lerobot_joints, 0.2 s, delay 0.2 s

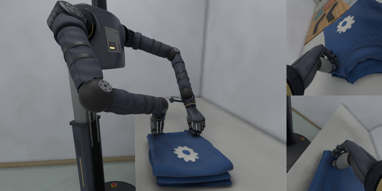R joints 41 25 -87 91 77 -49 -58, 321 22 62, -1 1 -100, -39 92 2, 13, tips 16 32 125, 21 61 125, 5 60 125, -13 61 121, -28 64 109. L joints 71 30 -125 81 43 -8 38, 511 102 62, 1 -1 -100, -57 82 -2, 5, tips 16 -38 123, 21 -57 125, 4 -58 125, -13 -53 122, -27 -54 110. Torso joints 907. Base. Camera 541 -675 447, -36 90 -23, 93 37 -2
{"right_j1.pos": 40.6, "right_j2.pos": 24.9, "right_j3.pos": -86.9, "right_j4.pos": 91.0, "right_j5.pos": 76.5, "right_j6.pos": -48.9, "right_j7.pos": -57.7, "right_grip.pos": 14, "right_thumb_x.pos": 15.6, "right_thumb_y.pos": 32.4, "right_thumb_z.pos": 124.8, "right_index_x.pos": 20.9, "right_index_y.pos": 61.3, "right_index_z.pos": 125.4, "right_middle_x.pos": 4.5, "right_middle_y.pos": 60.5, "right_middle_z.pos": 124.7, "right_ring_x.pos": -12.5, "right_ring_y.pos": 61.5, "right_ring_z.pos": 121.2, "right_little_x.pos": -27.9, "right_little_y.pos": 63.6, "right_little_z.pos": 109.3, "left_j1.pos": 71.0, "left_j2.pos": 30.4, "left_j3.pos": -125.1, "left_j4.pos": 80.8, "left_j5.pos": 43.3, "left_j6.pos": -7.8, "left_j7.pos": 37.7, "left_grip.pos": 5, "left_thumb_x.pos": 16.0, "left_thumb_y.pos": -38.1, "left_thumb_z.pos": 123.4, "left_index_x.pos": 21.4, "left_index_y.pos": -57.3, "left_index_z.pos": 125.5, "left_middle_x.pos": 4.2, "left_middle_y.pos": -58.4, "left_middle_z.pos": 124.9, "left_ring_x.pos": -12.6, "left_ring_y.pos": -53.3, "left_ring_z.pos": 122.1, "left_little_x.pos": -27.2, "left_little_y.pos": -54.4, "left_little_z.pos": 109.5, "t1.pos": 906.5, "forward.pos": 0.0, "left.pos": 0.0, "turn_left.pos": 0.0}

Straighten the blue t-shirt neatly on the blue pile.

{"right_j1.pos": 40.3, "right_j2.pos": 23.9, "right_j3.pos": -87.2, "right_j4.pos": 90.8, "right_j5.pos": 75.6, "right_j6.pos": -48.6, "right_j7.pos": -56.7, "right_grip.pos": 11, "right_thumb_x.pos": 16.2, "right_thumb_y.pos": 35.1, "right_thumb_z.pos": 124.4, "right_index_x.pos": 20.7, "right_index_y.pos": 60.7, "right_index_z.pos": 125.4, "right_middle_x.pos": 4.6, "right_middle_y.pos": 60.6, "right_middle_z.pos": 124.8, "right_ring_x.pos": -12.5, "right_ring_y.pos": 61.4, "right_ring_z.pos": 121.1, "right_little_x.pos": -27.9, "right_little_y.pos": 63.6, "right_little_z.pos": 109.3, "left_j1.pos": 71.1, "left_j2.pos": 31.6, "left_j3.pos": -125.6, "left_j4.pos": 81.2, "left_j5.pos": 43.2, "left_j6.pos": -7.0, "left_j7.pos": 37.3, "left_grip.pos": 8, "left_thumb_x.pos": 15.4, "left_thumb_y.pos": -35.8, "left_thumb_z.pos": 124.0, "left_index_x.pos": 21.4, "left_index_y.pos": -57.4, "left_index_z.pos": 125.5, "left_middle_x.pos": 4.2, "left_middle_y.pos": -58.7, "left_middle_z.pos": 125.0, "left_ring_x.pos": -12.5, "left_ring_y.pos": -52.9, "left_ring_z.pos": 122.0, "left_little_x.pos": -27.1, "left_little_y.pos": -54.3, "left_little_z.pos": 109.5, "t1.pos": 906.4, "forward.pos": 0.0, "left.pos": 0.0, "turn_left.pos": 0.0}
